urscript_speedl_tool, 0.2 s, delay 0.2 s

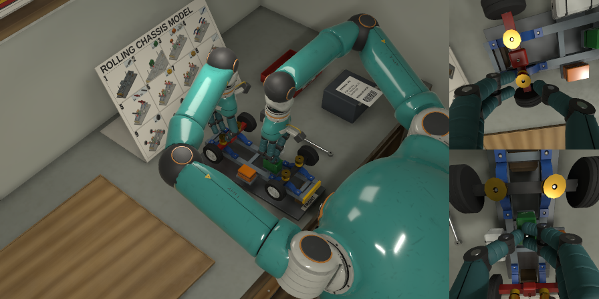R 114 1208 1074, 0 100 0, -62 0 -78, 0, tips 0 -9 144, 12 5 144, -12 5 144. L -16 1184 1134, 0 100 0, 57 0 -82, 24, tips 0 21 145, 12 -20 147, -12 -20 146. Base. Camera 1315, -1 74 67, 100 1 0

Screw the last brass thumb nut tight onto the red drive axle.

speedl(in_tool([0.000, 0.000, 0.000, 0.00, 0.00, 0.00]), a=5) # right
rq_move(255) # right
set_thumb([0.000, 0.000, 0.000]) # right
set_index([0.000, 0.000, 0.000]) # right
set_middle([0.000, 0.000, 0.000]) # right
speedl(in_tool([0.009, 0.002, 0.004, 0.00, 0.02, -2.14]), a=5) # left
rq_move(204) # left
set_thumb([0.000, 0.000, 0.000]) # left
set_index([0.000, 0.000, 0.000]) # left
set_middle([0.000, 0.000, 0.000]) # left
set_base([0.000, 0.000, 0.00])
